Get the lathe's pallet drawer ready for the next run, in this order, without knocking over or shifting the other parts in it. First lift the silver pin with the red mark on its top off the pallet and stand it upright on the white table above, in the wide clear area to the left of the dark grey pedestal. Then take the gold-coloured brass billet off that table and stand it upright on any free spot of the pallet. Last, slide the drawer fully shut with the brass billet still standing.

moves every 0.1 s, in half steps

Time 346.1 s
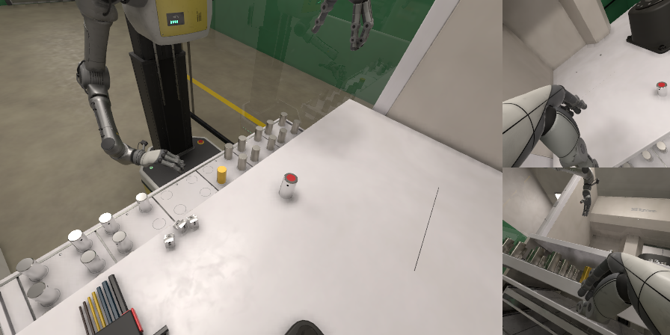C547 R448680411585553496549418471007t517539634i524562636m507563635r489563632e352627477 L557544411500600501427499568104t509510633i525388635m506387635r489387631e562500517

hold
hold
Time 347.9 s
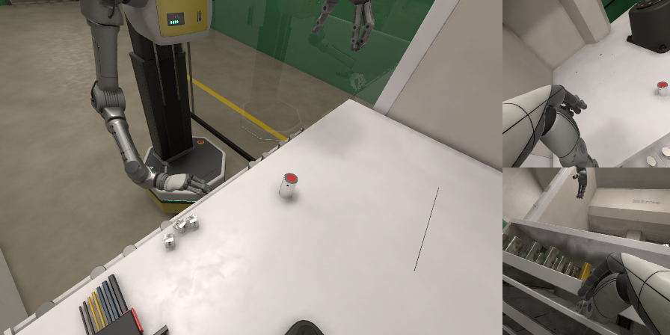C547 R479681382585553495549418470009t517539634i524562636m506567638r488564631e376635449 L558544411500600502427499568104t509510633i525388635m506387635r489387631e562500516

R568492439m501497498e561494428
R564494444m500496498 L498496506
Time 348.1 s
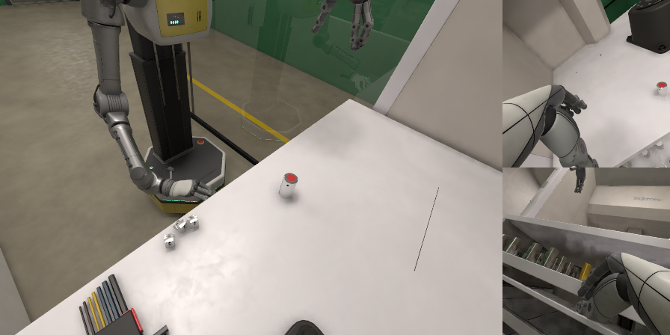C547 R484681377585553496549418470009t517539634i524562636m507566637r487567632e382635442 L557544411500600501427499568104t509510633i525388635m506387635r489387631e562500517

R558494448r499511503 L499498504
R555496451r499510503
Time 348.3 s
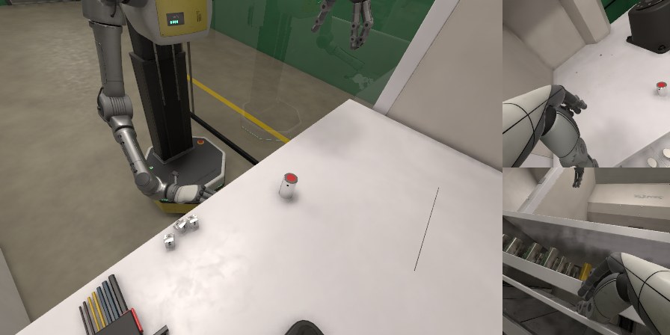C547 R491680371585553496550418470008t517539634i524562636m506563636r488566632e388634437 L557543411500600501427499568104t509510633i525388635m506387635r489387631e562500517

R552496454r499510503
R548496457r499510503
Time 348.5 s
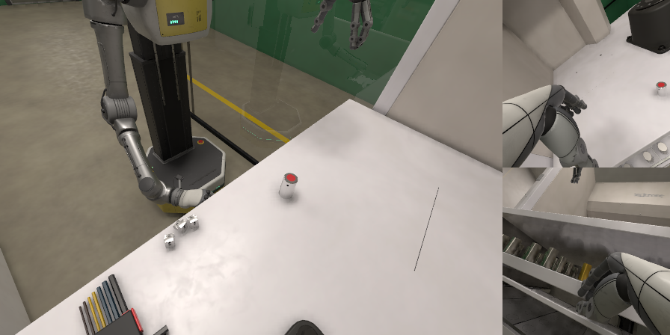C547 R496680367585553496549418470008t517539634i524562636m506563636r488565632e393633432 L557543411500600501427499568104t509510633i525388635m506387635r489387631e562500517

R545498461r499510503
R540498465
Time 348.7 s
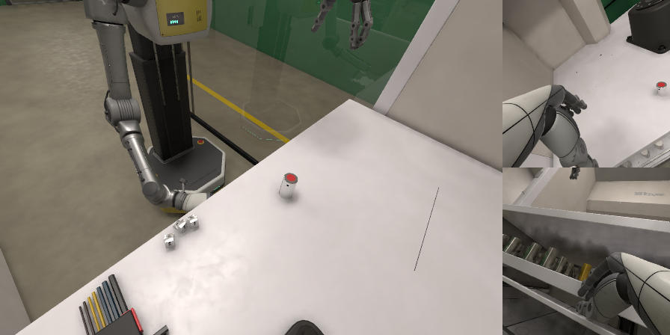C547 R500680363585553496549418470008t517539634i524562636m506563636r488564632e398631429 L557543411500600501427499568104t509510633i525388635m506387635r489387631e562500517

R535498472
R529498476r499510502
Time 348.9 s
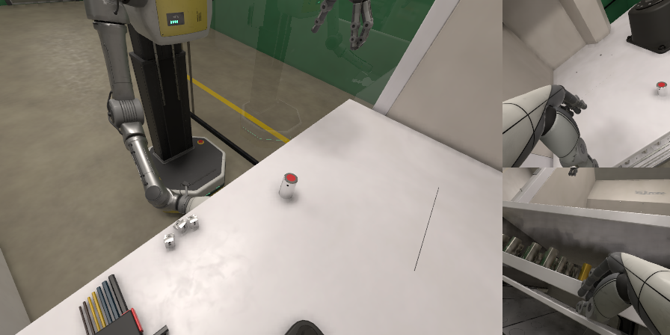C547 R503680360585553495549418470008t517539634i524562636m506563636r488565632e402630425 L557544411500600501427499568104t509510633i525388635m506387635r489387631e562500517

R523498482r499509502
R519498488
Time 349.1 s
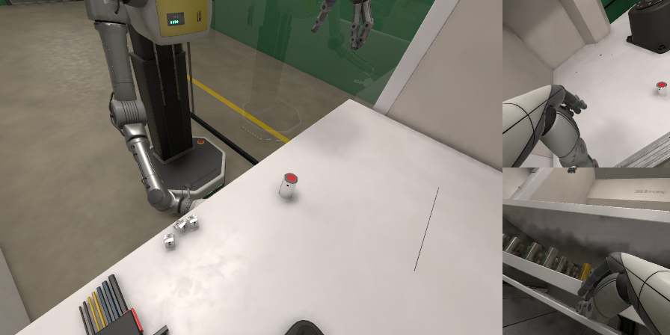C547 R505680358585553496549418470008t517539634i524562636m506563636r488566632e405629423 L557544411500600501427499568104t509510633i525388635m506387635r489387631e562500517

R517496489r500507502
R514496490r500506502
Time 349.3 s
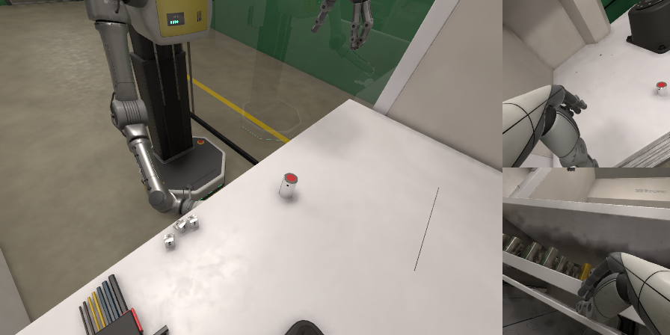C547 R506680357585553495550418470008t517539634i524562636m506563636r489566632e407628422 L557543411500600501427499568104t509510633i525388635m506387635r489387631e562500517

R514496490
R516498491
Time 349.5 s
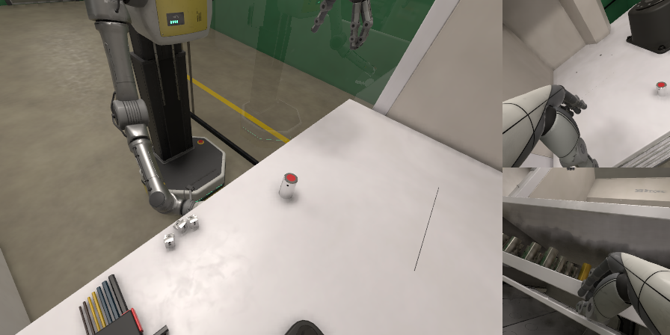C547 R507680356585553495549418470008t517539634i524562636m506563636r489563631e408627421 L557543411500600501427499568104t509510633i525388635m506387635r489387631e562500517

R517498489r499508503
Rr498509503
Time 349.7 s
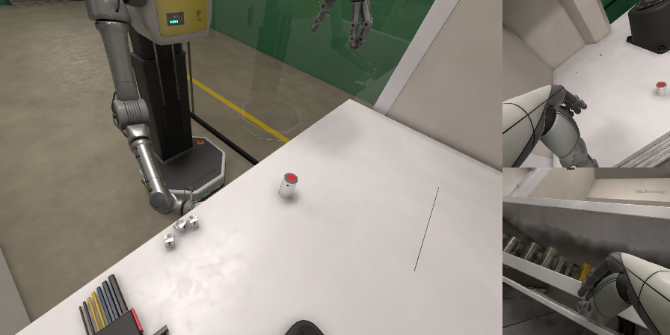C547 R507680356585553495549418470008t517539634i524562636m506563636r490562631e409627420 L557543412500600501427499568104t509510633i525388635m506387635r489387631e562500517

hold
hold
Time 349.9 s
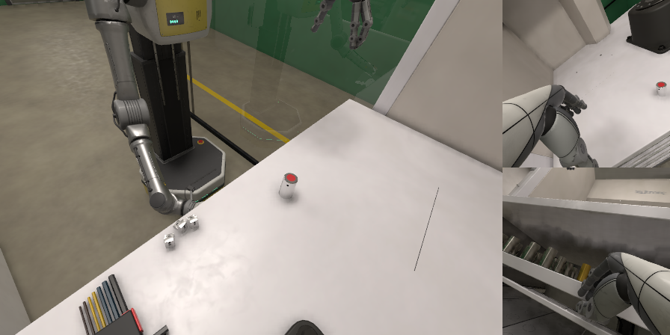C547 R508680355585553494549418471008t517539634i524562636m506563636r490560631e410627420 L557543412500600501427499568104t509510633i525388635m506387635r489387631e562500517

R501500503t499496500i500504500m500503500r497516503
R489500513t499493500i500507500m500507500r497517503e477506505
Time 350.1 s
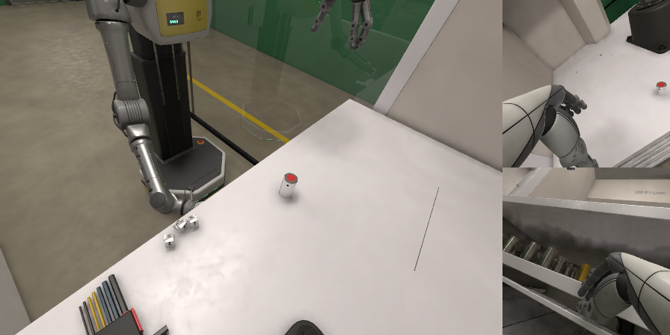C547 R508680356585553494549418471008t517539634i524562636m506563636r490561631e409627421 L557543412500600501427499568104t509510633i525388635m506387635r489387631e562500517

R466492533t498490500i500510500m500509500r497523502e441520531
R443478555t498490500i500511500m500510500r498520501e412530554
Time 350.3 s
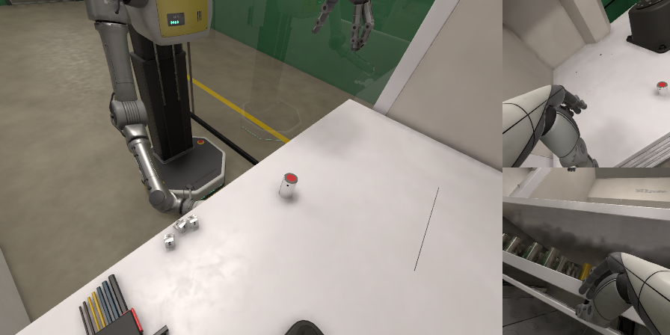C547 R506680357584553495550418470018t516534634i524567636m506568636r488571632e404629423 L558544411500600502427499568104t509510633i525388635m506387635r489387631e562500517

R427468570t498489500i500511500m500511500r500514498e394528569
R426462574t498489500i500511500m500511500r502503498e396518568 L496496507
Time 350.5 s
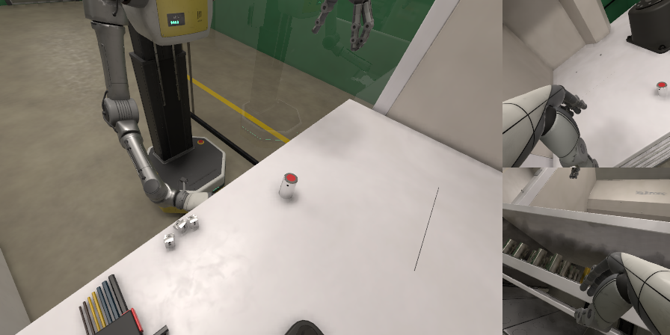C547 R498677365584554495550419470034t514526634i524576636m506576636r486587632e392632431 L557544411500600501427499568104t509510633i525388635m506387635r489387631e562500517

R436464565t498489500i500511500m500511500r502502499e411510556
R449470550t498489500i500511500m500511500r501503500e431502542
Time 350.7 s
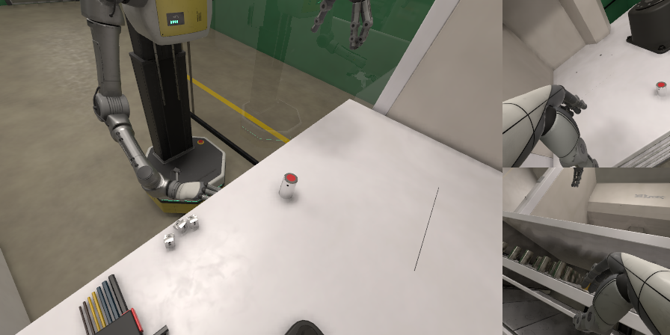C547 R491673372584554495550419470049t513519634i524583636m506583636r488588631e382633438 L557543411500600501427499568104t509510633i525388635m506387635r489387631e562500517

R465478534t498490500i500510500m500510500r501507500 L502500501
R476484521
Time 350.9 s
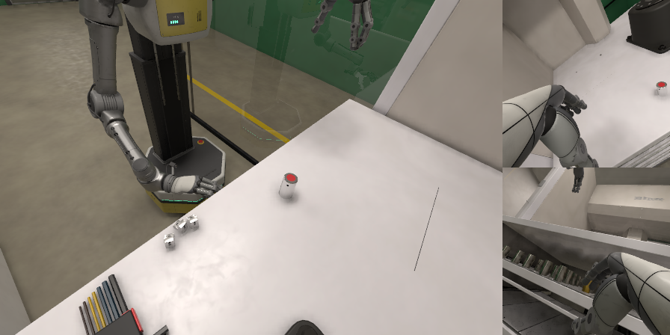C547 R487671375584554495550419470062t512512634i525590636m506590636r488591631e376633441 L557544411500600501427499568104t509510633i525388635m506387635r489387631e562500517

R487492513
hold
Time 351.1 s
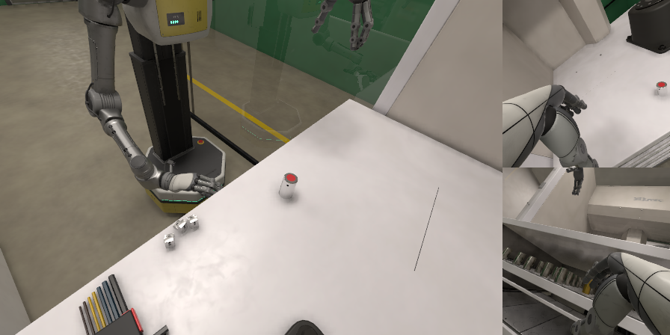C547 R486670376584554496550419470068t512509634i525593636m506593636r489594631e374633442 L557544411500600501427499568104t509510633i525388635m506387635r489387631e562500517

hold
hold
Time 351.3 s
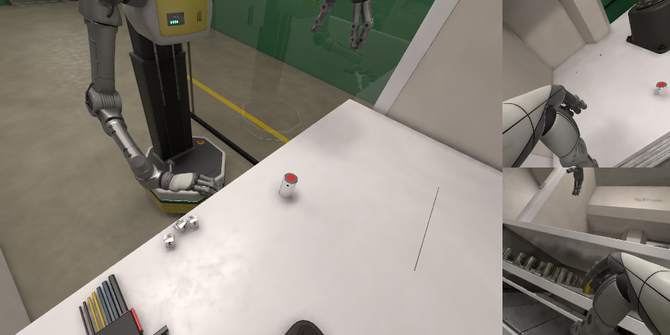C547 R486670377584553496550419470068t512509634i525593636m506593636r489594631e374633442 L557544411500600501427499568104t509510633i525388635m506387635r489387631e562500517

hold
R499496502
hold
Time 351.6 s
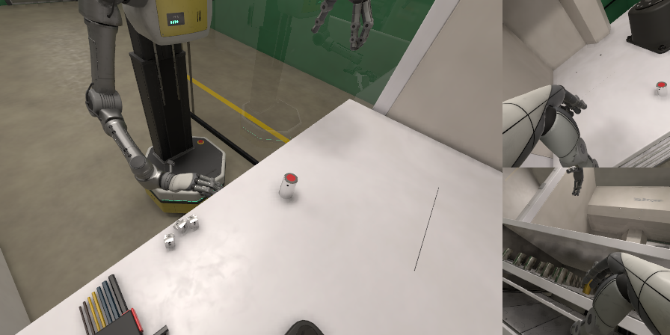C547 R486670377584553496550419470068t512509634i525593636m506593636r489594631e374633442 L557544411500600501427499568104t509510633i525388635m506387635r489387631e562500517

hold
hold
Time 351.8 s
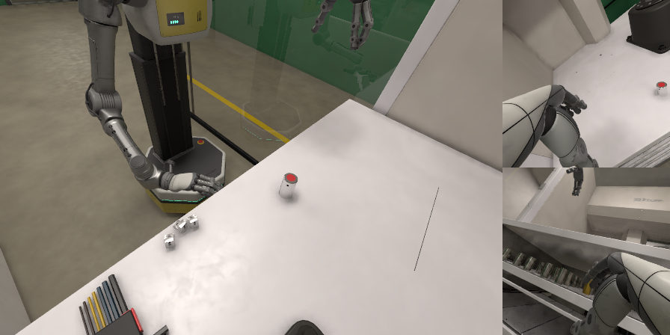C547 R486670377584553496550419470068t512509634i525593636m506593636r489594631e374633442 L557544411500600501427499568104t509510633i525388635m506387635r489387631e562500517

hold
hold
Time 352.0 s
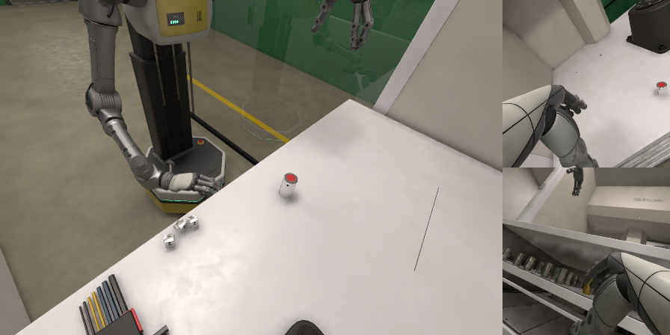C547 R486670377584553496550419470068t512509634i525593636m506593636r489594631e374633442 L557544411500600501427499568104t509510633i525388635m506387635r489387631e562500517

hold
hold
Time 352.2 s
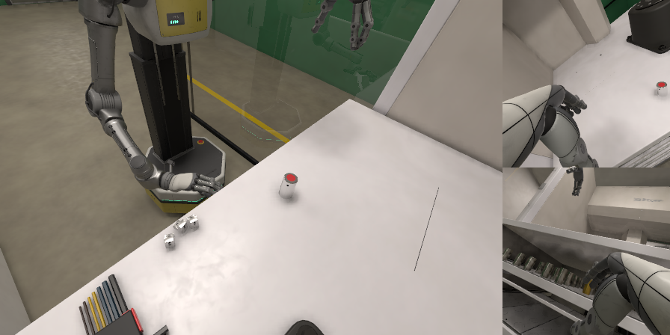C547 R486670377584553496550419470068t512509634i525593636m506593636r489594631e374633442 L557544411500600501427499568104t509510633i525388635m506387635r489387631e562500517

hold
hold
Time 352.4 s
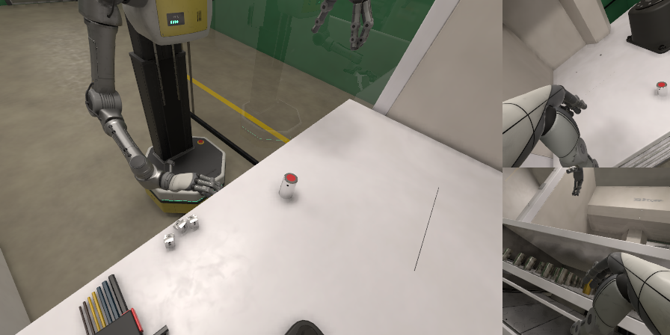C547 R486670377584553496550419470068t512509634i525593636m506593636r489594631e374633442 L557544411500600501427499568104t509510633i525388635m506387635r489387631e562500517

done
